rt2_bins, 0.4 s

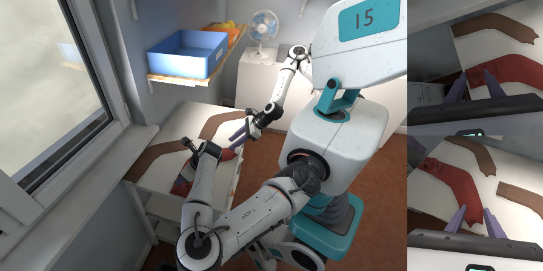R 405 22 855, 51 37 -78, 59 -81 0, 51. L 428 334 870, 51 11 -85, 20 -98 -1, 50. Base. Camera 6 631 1545, 52 -54 -66, -73 -68 -2

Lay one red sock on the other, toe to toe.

0 129 127 132 120 139 152 154 122 127 135 126 133 129 155 128 128 128
